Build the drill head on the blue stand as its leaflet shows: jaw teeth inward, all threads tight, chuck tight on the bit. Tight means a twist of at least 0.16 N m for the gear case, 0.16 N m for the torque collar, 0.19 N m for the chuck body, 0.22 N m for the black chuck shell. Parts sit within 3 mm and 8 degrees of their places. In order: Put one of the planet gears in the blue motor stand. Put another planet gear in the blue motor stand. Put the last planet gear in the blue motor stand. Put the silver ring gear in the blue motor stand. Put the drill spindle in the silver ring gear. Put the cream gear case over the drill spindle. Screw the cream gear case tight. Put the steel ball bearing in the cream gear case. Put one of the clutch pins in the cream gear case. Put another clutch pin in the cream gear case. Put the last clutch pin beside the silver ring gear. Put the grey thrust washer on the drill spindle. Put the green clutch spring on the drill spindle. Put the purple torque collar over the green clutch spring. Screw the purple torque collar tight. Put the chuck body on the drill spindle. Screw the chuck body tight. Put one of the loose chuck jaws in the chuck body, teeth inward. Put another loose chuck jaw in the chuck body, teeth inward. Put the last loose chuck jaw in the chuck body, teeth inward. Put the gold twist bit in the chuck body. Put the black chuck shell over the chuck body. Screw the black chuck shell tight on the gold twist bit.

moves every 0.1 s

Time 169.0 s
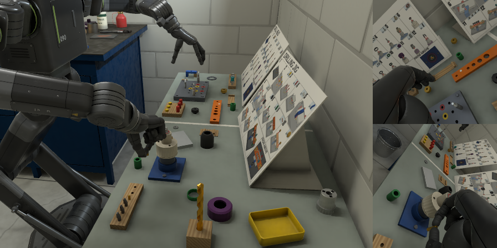C527 R475608423522598503536489593000t518537606i519554608m507545565r490542558l478541552e388540380 L499592571500600500401500513096t515512623i521394624m504394625r487393622l472396602e436542643

R515489515501533499500
R515489515501530499500
R514490514501527499500
R514492514501525499500
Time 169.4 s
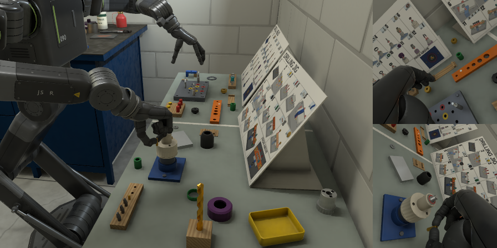C527 R481604428522597495569488572000t518537606i519554608m507545565r490542558l478541552e387539380 L499592571500600500401500513096t515512623i521394624m504394625r487393622l472396602e436542643

R515493515501525499500
R517495516501525499500
R515500514500523499500
R512507509500518499500
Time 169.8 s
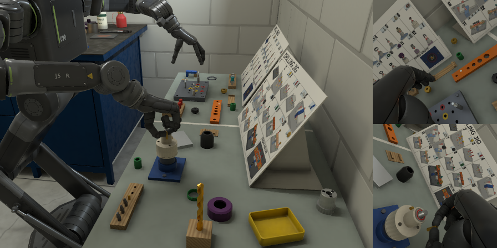C527 R486603433521597489587487548000t518537606i519554608m507545565r490542558l478541552e393541381 L499592571500600500401500513096t515512623i521394624m504394625r487393622l472396602e436542643

R506508505500511499500
hold
hold
hold
hold
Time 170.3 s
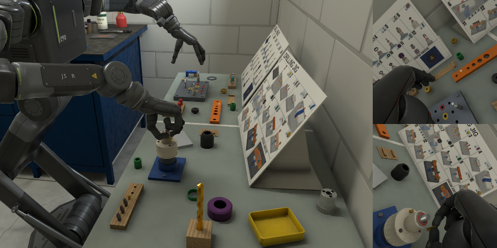C527 R488605434521597488590486542000t518537606i519554608m507545565r490542558l478541552e396543382 L499592571500600500401500513096t515512623i521394624m504394625r487393622l472396602e436542643

R500500500
hold
R500501499
hold
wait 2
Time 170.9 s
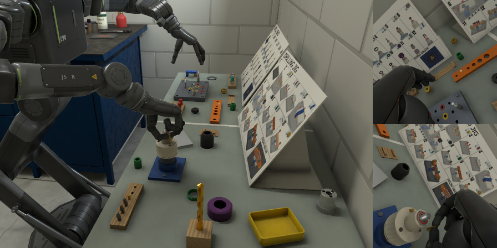C527 R488605434521597488590486542000t518537606i519554608m507545565r490542558l478541552e396543382 L499592571500600500401500513096t515512623i521394624m504394625r487393622l472396602e436542643

R499506502500500503500
R499511504500500505500
R499510504
R500504502
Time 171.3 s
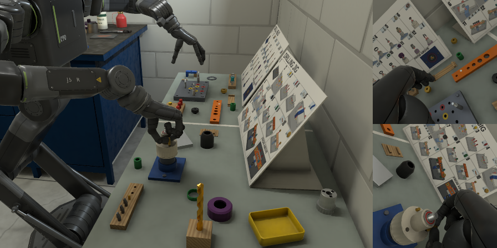C527 R487609435516598488590490542000t518537606i519554608m507545565r490542558l478541552e398544382 L499592571500600500401500513096t515512623i521394624m504394625r487393622l472396602e436542643

hold
hold
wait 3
R500498500
hold
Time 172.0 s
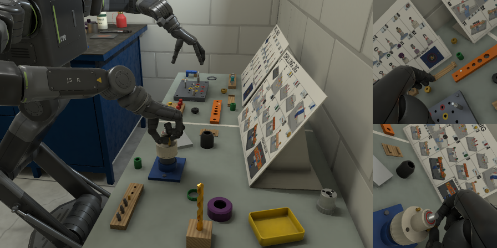C527 R487609435516598488590490542000t518537606i519554608m507545565r490542558l478541552e398544382 L499592571500600500401500513096t515512623i521394624m504394625r487393622l472396602e436542643

hold
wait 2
R499500500501501500500
R499501500
R500502500
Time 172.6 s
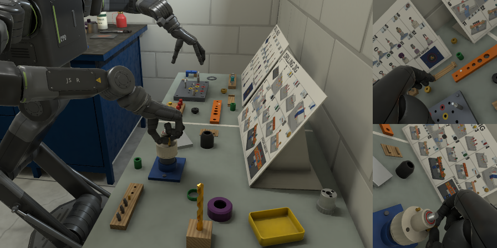C527 R487609435516598489591490541000t518537606i519554608m507545565r490542558l478541552e398544382 L499592571500600500401500513096t515512623i521394624m504394625r487393622l472396602e436542643

hold
R500501501
hold
R499501500
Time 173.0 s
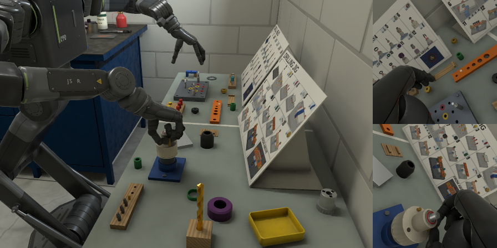C527 R487610435516598489591490541000t518537606i519554608m507545565r490542558l478541552e398545382 L499592571500600500401500513096t515512623i521394624m504394625r487393622l472396602e436542643

hold
R500501500
R500501500
R500502500
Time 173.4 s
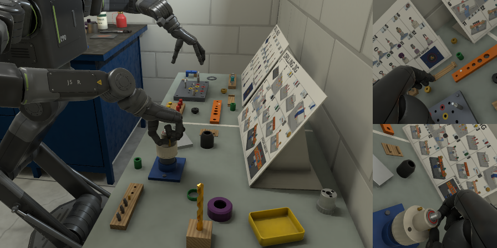C527 R487610435516598489591490541000t518537606i519554608m507545565r490542558l478541552e398545383 L499592571500600500401500513096t515512623i521394624m504394625r487393622l472396602e436542643

R500502500
hold
hold
hold
Rt501503499i500497499
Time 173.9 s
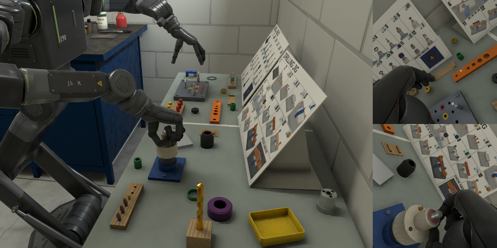C527 R487611435516598489591490541000t518537606i519554608m507545565r490542558l478541552e398545383 L499592571500600500401500513096t515512623i521394624m504394625r487393622l472396602e436542643

Rt500501500i500499500
Rt500499500i500501500
Rt500499500
Rt500498499i500502499
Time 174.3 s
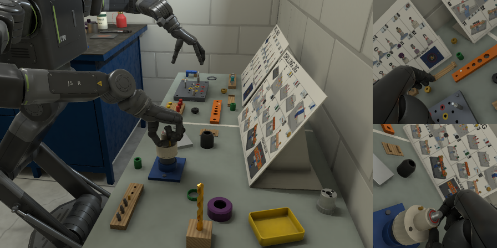C527 R487611435516598489591490541000t518536606i519555608m507545565r490542558l478541552e398545383 L499592571500600500401500513096t515512623i521394624m504394625r487393622l472396602e436542643

Rt500497500i500503499
Rt500496500i500504500
Ri499505500m500499503r500500502l500500502
Rt500499500m500499505r500500504l501498503
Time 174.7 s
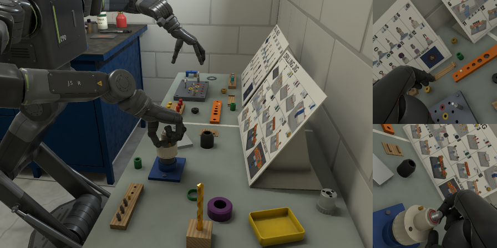C527 R487611435516598489591490541004t518532606i519559608m507545565r490542558l478541553e398545383 L499592571500600500401500513096t515512623i521394624m504394625r487393622l472396602e436542643

Rm499499507r500499503l501497503
R499497500t500501500m499500506l501498503
R499485500m500500502r500500502l500499503
R498472498m500500502r500500502
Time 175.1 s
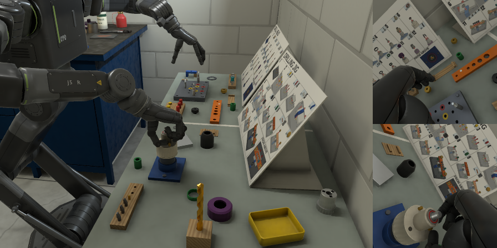C527 R487609435516598489591490541005t518533606i518562608m506544572r490541562l479538557e398545382 L499592571500600500401500513096t515512623i521394624m504394625r487393622l472396602e436542643

R492467490500502500500m500500502r500500502
R483475479499505501500r500500502l500500501
R474495468499509501500r500500502
R468514460499512501500r500500502l500501501
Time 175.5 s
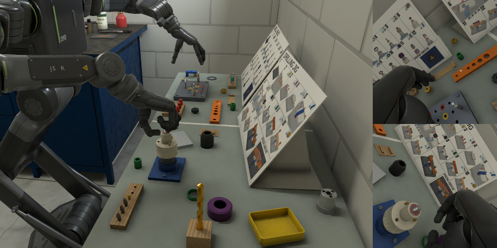C527 R482600428515598487593490536004t518533606i518562608m506543574r490541564l478538558e389540380 L499592571500600500401500513096t515512623i521394624m504394625r487393622l472396602e436542643

R465528457499514501500
R466531457499514501500r500499501
R468534460499514501500l501500501
R471536463499513502500
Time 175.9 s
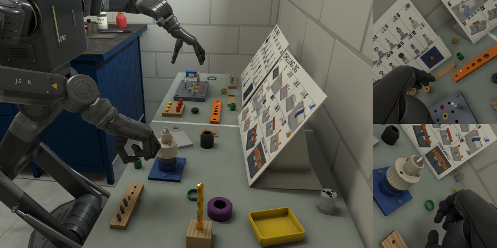C527 R469612412511598484598492518004t518533606i518562608m506543574r490540566l478539559e376536380 L499592571500600500401500513096t515512623i521394624m504394625r487393622l472396602e435542643

R479534474499510501500
R487529484499506501500
R494518494
hold
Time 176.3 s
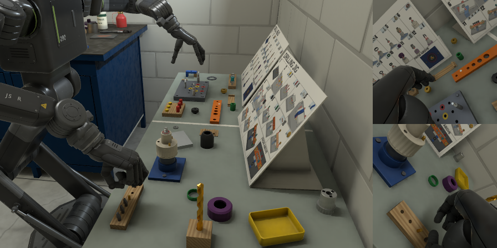C527 R462623404508598482599493509004t518533606i518562608m506543574r490540566l479539560e374536380 L499592571500600500401500513096t515512623i521394624m504394625r487393622l472396602e435542643

hold
hold
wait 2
R501499500500501500500
hold
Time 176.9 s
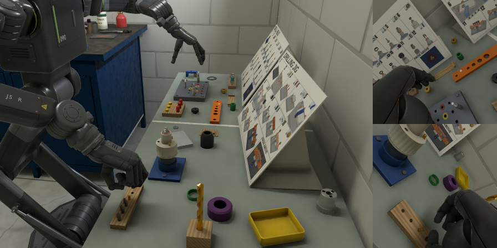C527 R462623404508598482599493508004t518533606i518562608m506543574r490540566l479539560e374536380 L499592571500600500401500513096t515512623i521394624m504394625r487393622l472396602e436542643

hold
hold
R501509501
R501519501
R501523501
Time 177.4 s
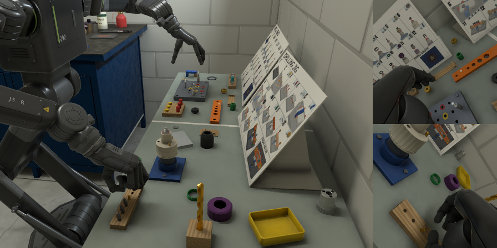C527 R463626404508598482599493508004t518533606i518562608m506543574r490540566l479539560e376538380 L499592571500600500401500513096t515512623i521394624m504394625r487393622l472396602e436542643

R501519501
R501511500
hold
hold
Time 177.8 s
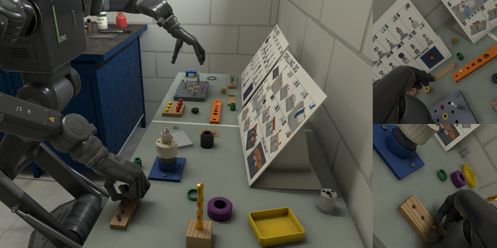C527 R463632404508598482599493508004t518533606i518562608m506543574r490540566l479539560e379540380 L499592571500600500401500513096t515512623i521394624m504394625r487393622l472396602e436542643

hold
Rt500504500i501495500
hold
Rt500504500i501495500
Ri500495500
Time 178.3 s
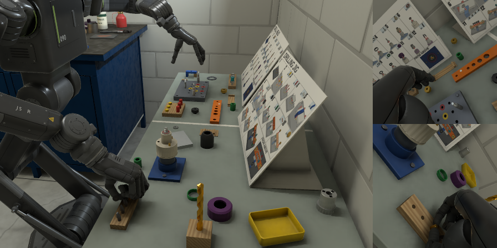C527 R463632404508598482599493508000t518537606i519557608m506543574r490540566l479539560e378540380 L499592571500600500401500513096t515512623i521394624m504394625r487393622l472396602e436542643

Ri500495500
Rt500497500i500499500
Rt500500498i500498498m500500499r500500499l500500499
Rt500502498m500500497r500500497l500500497
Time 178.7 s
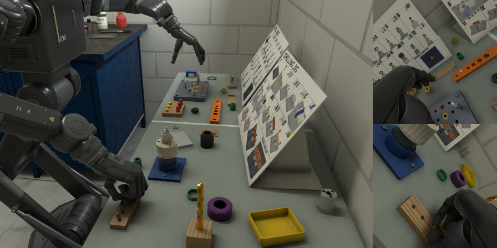C527 R463632404508598482599493508000t518535606i519555608m506543574r490540566l479539560e378540380 L499592571500600500401500513096t515512623i521394624m504394625r487393622l472396602e436542643

Rt501504498i501496498
Rt500503499m500500497r500500497l501500497
Rm500500497r500500497l501501497
Rm500500497r500500497
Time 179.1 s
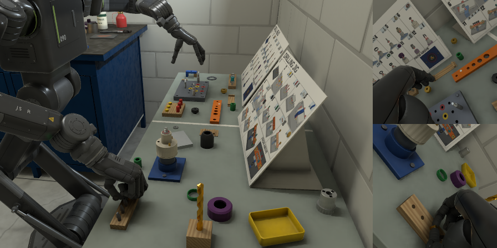C527 R463632404508598482599493508000t518536605i519553607m506544570r490540562l479539556e378540380 L499592571500600500401500513096t515512623i521394624m504394625r487393622l472396602e436542643

Rt500503499m500500497r500500497l500500498
R500497501m500500497r500501498l500501498
R500487501500503500500
R501475502500507500500m500501498r499501499
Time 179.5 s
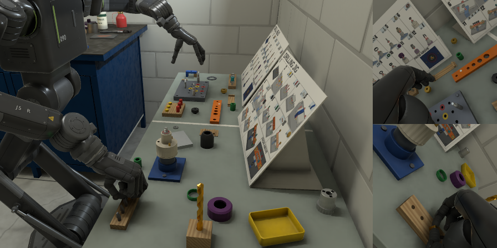C527 R463630404508598482600493507000t517536606i519553607m506544566r491541559l479540553e378540380 L499592571500600500401500513096t515512623i521394624m504394625r487393622l472396602e436542643

R503466506500516499500
R504464512499525499500t501503499m500501498r499501499l500501499
R507467518499532499500
R508472523499535499500e540514502
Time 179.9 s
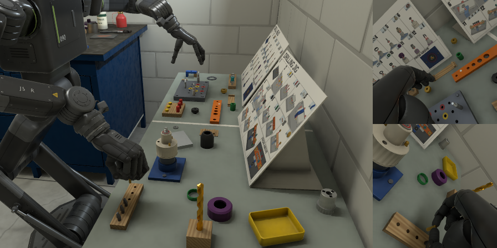C527 R464618408504598480597492479000t518537606i519553607m506545564r490541558l479541552e380540380 L499592571500600500401500513096t515512623i521394624m504394625r487393622l472396602e436542643

R510477525499537499500e554519506
R511480526499537499500
R511484527499537500500
R511485527498536500500
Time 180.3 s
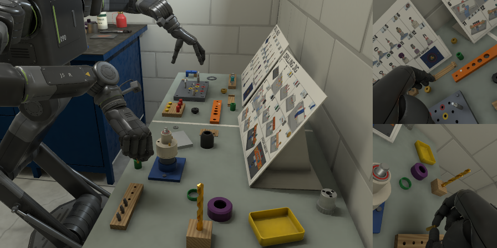C527 R467610417496598480576490436000t518537606i519553607m506545564r490542558l478542552e401547383 L499592571500600500401500513096t515512623i521394624m504394625r487393622l472396602e436542643

R510487525498533500500
R509490524499529500500e555502526
R508491524499528500500e559472527
R510489525499531500500e564451534
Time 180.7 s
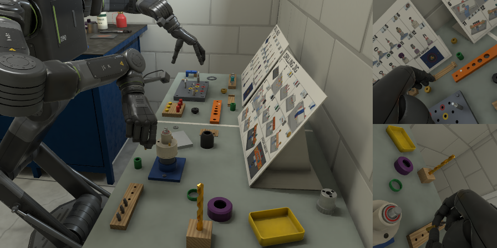C527 R471606427488598482545489411000t518537606i519553607m506545564r490542558l478542552e423548393 L499592571500600500401500513096t515512623i521394624m504394625r487393622l472396602e436542643

R511487527498533500500e559449539
R511489529498533500500e552460545
R510494529498529500500e540474541
R507503522499522500500e528487533
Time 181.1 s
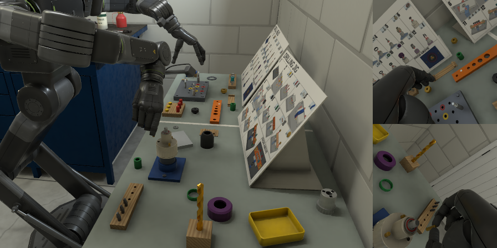C527 R475603437482597485505486401000t518537606i519553607m506545564r490542558l478542552e443533408 L500592571500600500401500513096t515512623i521394624m504394625r487393622l472396602e436542643

R505509514500515500500e518495523
R501509505e509499512
Rr500501499
Rt501502500i500498500m500500501r500501500l500499501
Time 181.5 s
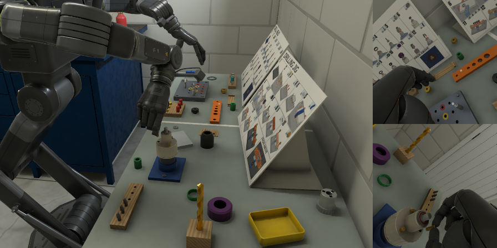C527 R476605441480597488492486401000t518537606i519553607m506545564r490542558l478542552e447531414 L500592571500600500401500513096t515512623i521394624m504394625r487393622l472396602e436542643

Rm500499502r500500501
Ri500498499m500499503r500499502l500499502
Rt500502499
R499499499m500500502
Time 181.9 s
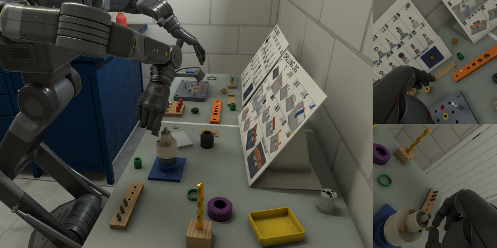C527 R476605441480597488492486401000t518537606i519554608m506544567r490541559l478540554e447531414 L499592571500600500401500513096t515512623i521394624m504394625r487393622l472396602e436542643

R498499498
hold
hold
hold
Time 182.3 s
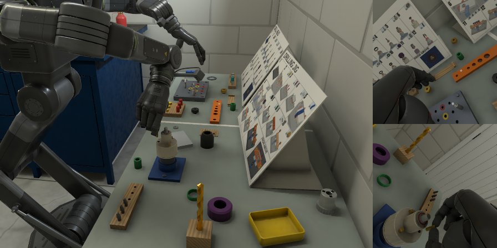C527 R476605441480597488492486401000t518537606i519554608m506544568r490541560l478540554e447531413 L499592571500600500401500513096t515512623i521394624m504394625r487393622l472396602e436542643

R500506500499501500500e504497506
R501511500e506496509
R501510500e506497509
R500504500
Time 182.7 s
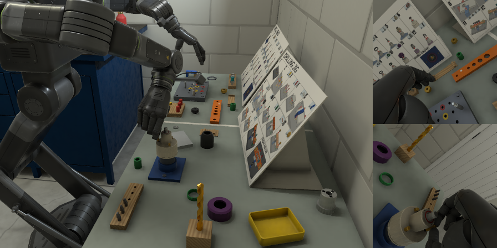C527 R476609441480597487491485402000t518537606i519554608m506544568r490541560l478540554e449530416 L499592571500600500401500513096t515512623i521394624m504394625r487393622l472396602e436542643

hold
hold
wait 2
R499500499e501495502
R499501499500499499500e502493504
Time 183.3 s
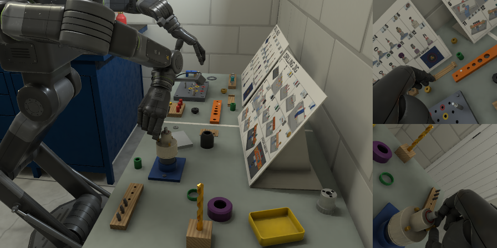C527 R476609441480597487491485401000t518537606i519554608m506544568r490541560l478540554e449530416 L499592571500600500401500513096t515512623i521394624m504394625r487393622l472396602e436542643

Re502492504
R499501500
R499501500500500500500
hold
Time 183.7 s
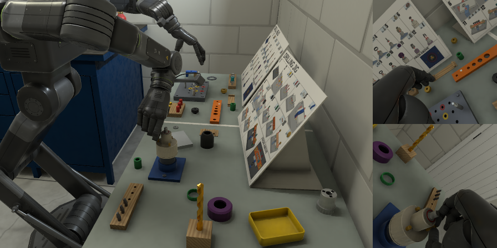C527 R476610441480597487492485401000t518537606i519554608m506544568r490541560l478540554e449528417 L499592571500600500401500513096t515512623i521394624m504394625r487393622l472396602e436542643

hold
R499500499
R499501499
R499502499
R499502499
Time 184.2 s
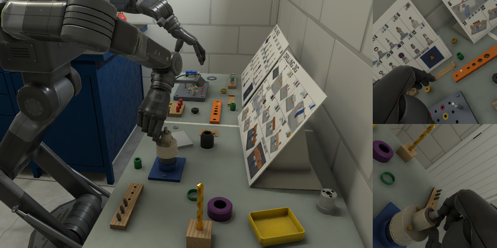C527 R476610441480597487492485401000t518537606i519554608m506544568r490541560l478540554e449528417 L499592571500600500401500513096t515512623i521394624m504394625r487393622l472396602e436542643

hold
R499500500
hold
hold
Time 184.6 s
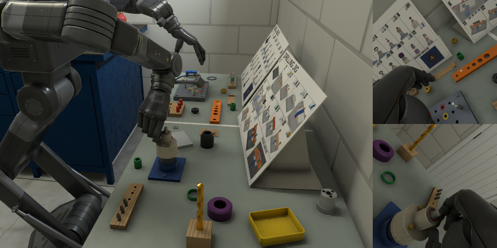C527 R476611441480597487492485401000t518537606i519554608m506544568r490541560l478540554e449529417 L499592571500600500401500513096t515512623i521394624m504394625r487393622l472396602e436542643

hold
Lm500501500
Li498500500m500515500r500508501l500501501
Li496500500m500547485r500538496l502520507
Li495500500m501555465r502563471l505552498
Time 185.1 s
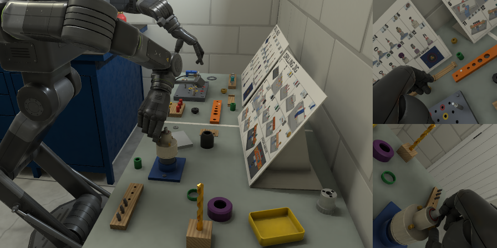C527 R476611441480597487492485401000t518537606i519554608m506544568r490541560l478540554e450529417 L499592571500600500401500513086t515512623i518395624m504428619r487419621l473408608e436542643

Lm502542453r502554450l507562471
Li498500500m502518464r502527451l505541452
Lr501505473l502514464
Ll500501485
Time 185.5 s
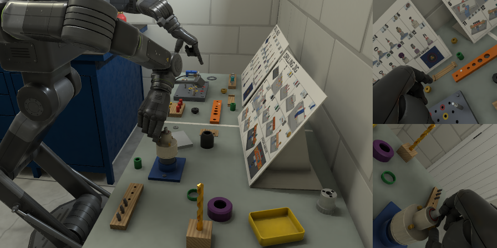C527 R476611441480597487492485401000t518537606i519554608m506544568r490541560l478540554e449529417 L499592571500600500401500513072t515512623i516395624m506457575r490460568l478462564e436542643

Lr500499497l501500498
Rt500501499i500499499 Lt500495501i500505501l501499496
Rt499500500i500499500 Lt500489501i500511501
Rt500499500i500501500 Lt500488501i500511501
Rt500498500i500502500 Lt500489500i500512496l500500499
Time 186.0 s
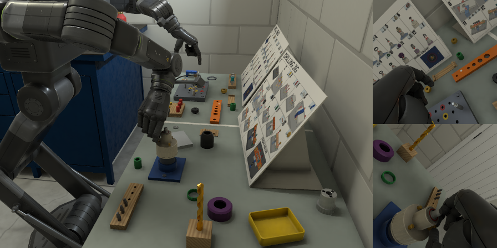C527 R476611441480597487492485401000t518536606i519554608m506544568r490541560l478540554e449529417 L499592571500600500401500513056t515502624i516405625m506457575r490460566l479461560e436542643

Rt501497500i500503499 Lt500490494i500513487
Rt500497500i499503500 Lt500488487i500512485
Rt500497500i499506500m500500502r500500502l500500501 Lt500490485i499504492
Rt499499500r500500503l500500502 Lt500498493i500501496
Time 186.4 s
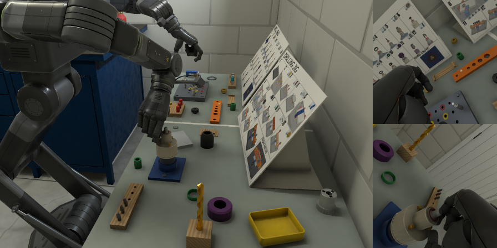C527 R476611441480597487492485401003t518533606i518558608m506544568r490541560l478540554e449529417 L499592571500600500401500513034t516487613i515420611m506457575r490460566l479461560e436542643

Ri500503500m500500502r500501503l500500503 Lt500499497i500501499
Rm500500502r500500502 Lt499499498i500501498
R499491499m500500502r500500502 L502502507500497500500t500499497
R499475499m500500502r500500502l501500501 L508507522500492500500
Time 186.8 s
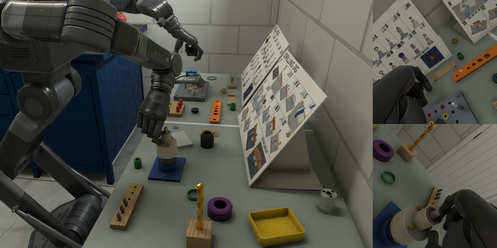C527 R476610441480597487492485401005t517532606i518561608m506544571r490541563l478540557e449528417 L500592571500600500401500512032t515486609i515420610m506457575r490460566l479461560e435542643

R498462491500499499500m500500502r500500502e488475489 L516512539500485500500
R495458476501496498500m500500502l501500501 L521517552500478500500
R492466457502493497500m500500502r500499501 L524519559500472500500
R490478442504491496500l500499501 L525521562501468500500
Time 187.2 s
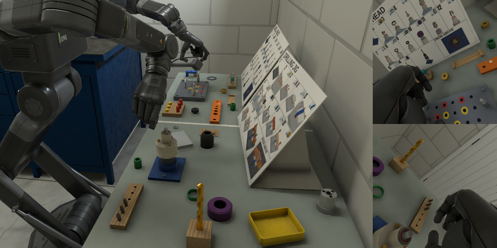C527 R475596433483598487496486401005t517532606i518561608m506544573r490541565l479540558e441519409 L508599590499600499401499486033t516486608i515420610m506457575r490460566l479461560e431542646

R489490433505489495500r500499501e441492449 L526520561501465499500
R488496430505488495500e434500451 L526520560501464499500
R488497431505487494500 L526521562501464499500
R488496431505487494500l501500501e420521459 L525521563501465500500
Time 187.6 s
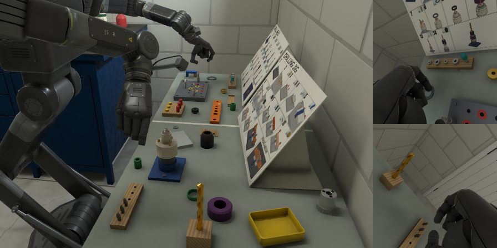C527 R471593407491599492511493401005t517532606i518561608m506544574r490540566l478539559e416518389 L518607614500600500418500443033t516486608i515420610m506457575r490460566l479461560e433545644

R489496432505487494500e420530468 L525525561500467500500
R489496430505488495500 L525528559500469500500e523511484
R490497438504490496500 L521531548501474500500e525514481
R492496449503493497500 L515530534501481499500
